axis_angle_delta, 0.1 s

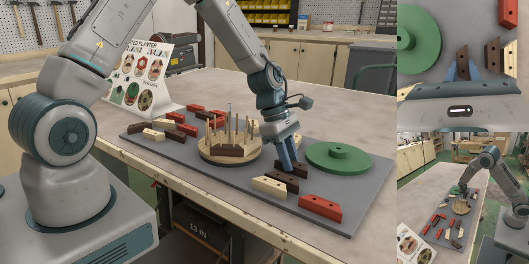R 541 -169 34, 5 -39 -92, -99 -14 1, 27. Base. Camera -54 -531 426, 58 70 -41, 76 -65 -4

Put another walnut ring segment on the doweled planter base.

position: 0.0 0.0 0.7; rotation: -0.04 -0.71 0.70 0.1; gripper: 1.8
base: 0.0 0.0 0.0
